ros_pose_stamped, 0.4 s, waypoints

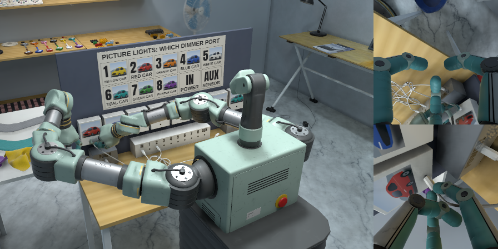R 673 262 128, 71 39 -59, -71 44 -55, 14, tips 0 28 101, 4 1 146, -13 0 147. L 523 407 169, 0 0 -100, 50 87 0, 28, tips 0 22 132, 19 -11 132, -19 -11 133. Base. Camera -666 623 924, 76 -45 -47, -51 -86 0
right_pose: {position: {x: 0.6731, y: 0.2619, z: 0.1280}, orientation: {x: -0.525, y: 0.720, z: -0.056, w: 0.451}}
right_gripper: {position: 0.0141}
right_thumb: {thumb_x: 0.0000, thumb_y: 0.0279, thumb_z: 0.1011}
right_index: {index_x: 0.0042, index_y: 0.0012, index_z: 0.1458}
right_middle: {middle_x: -0.0128, middle_y: -0.0001, middle_z: 0.1474}
left_pose: {position: {x: 0.5234, y: 0.4074, z: 0.1692}, orientation: {x: 0.259, y: 0.966, z: 0.001, w: 0.001}}
left_gripper: {position: 0.0280}
left_thumb: {thumb_x: 0.0000, thumb_y: 0.0223, thumb_z: 0.1323}
left_index: {index_x: 0.0187, index_y: -0.0109, index_z: 0.1325}
left_middle: {middle_x: -0.0192, middle_y: -0.0110, middle_z: 0.1328}
base: {forward: 0.0000, left: 0.0000, turn_left: 0.000}

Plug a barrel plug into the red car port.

right_pose: {position: {x: 0.6818, y: 0.2545, z: 0.1274}, orientation: {x: -0.521, y: 0.721, z: -0.061, w: 0.453}}
right_gripper: {position: 0.0084}
right_thumb: {thumb_x: 0.0000, thumb_y: 0.0278, thumb_z: 0.1001}
right_index: {index_x: 0.0089, index_y: 0.0063, index_z: 0.1467}
right_middle: {middle_x: -0.0023, middle_y: 0.0072, middle_z: 0.1455}
left_pose: {position: {x: 0.5245, y: 0.4075, z: 0.1687}, orientation: {x: 0.259, y: 0.966, z: 0.001, w: 0.000}}
left_gripper: {position: 0.0282}
left_thumb: {thumb_x: 0.0000, thumb_y: 0.0222, thumb_z: 0.1331}
left_index: {index_x: 0.0195, index_y: -0.0107, index_z: 0.1323}
left_middle: {middle_x: -0.0189, middle_y: -0.0108, middle_z: 0.1325}
base: {forward: 0.0002, left: 0.0000, turn_left: 0.000}
